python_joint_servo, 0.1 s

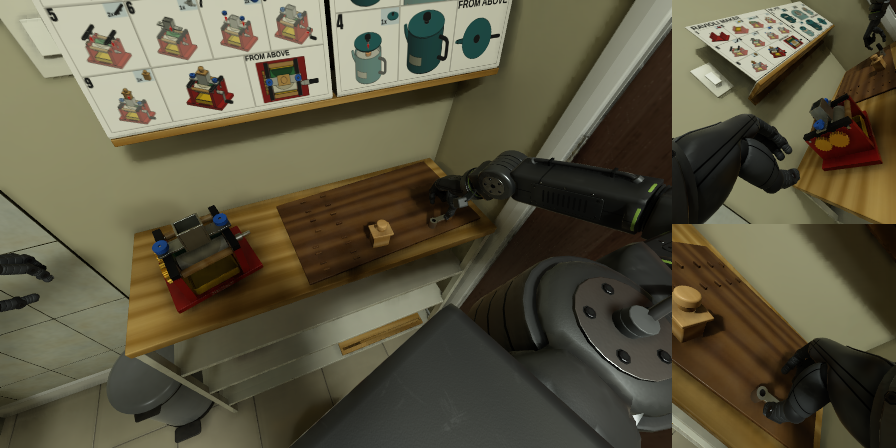R joints 100 113 -122 108 66 -33 20, 345 -554 84, 0 0 -100, 97 -24 0, 27, tips 12 11 104, 13 66 105, 5 36 62, -9 34 55, -18 33 50. L joints 76 62 -87 95 134 -30 -60, 568 183 199, 23 -39 -89, -45 77 -45, 20, tips 12 -23 104, 18 -56 105, 3 -55 105, -10 -56 102, -23 -58 92. Torso joints 740. Base. Head -38 50. Camera 113 -48 607, 51 -40 -76, -62 -79 0
right.servo_j([1.741, 1.974, -2.129, 1.877, 1.155, -0.580, 0.341])
right.gripper.move(0.027)
right.move_thumb(0.012, 0.011, 0.104)
right.move_index(0.013, 0.066, 0.105)
right.move_middle(0.005, 0.036, 0.062)
right.move_ring(-0.009, 0.034, 0.055)
right.move_little(-0.018, 0.033, 0.050)
left.servo_j([1.325, 1.077, -1.514, 1.652, 2.341, -0.526, -1.043])
left.gripper.move(0.020)
left.move_thumb(0.012, -0.023, 0.104)
left.move_index(0.018, -0.056, 0.105)
left.move_middle(0.003, -0.055, 0.105)
left.move_ring(-0.010, -0.056, 0.102)
left.move_little(-0.023, -0.058, 0.092)
torso.move(0.740)
base.move(0.000, 0.000, 0.000)
head.move(-0.664, 0.868)

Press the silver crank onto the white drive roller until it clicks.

right.servo_j([1.741, 1.975, -2.130, 1.882, 1.149, -0.581, 0.347])
right.move_index(0.013, 0.067, 0.105)
right.move_ring(-0.009, 0.033, 0.054)
right.move_little(-0.017, 0.033, 0.050)
left.move_ring(-0.010, -0.057, 0.102)
left.move_little(-0.023, -0.059, 0.092)
head.move(-0.662, 0.867)
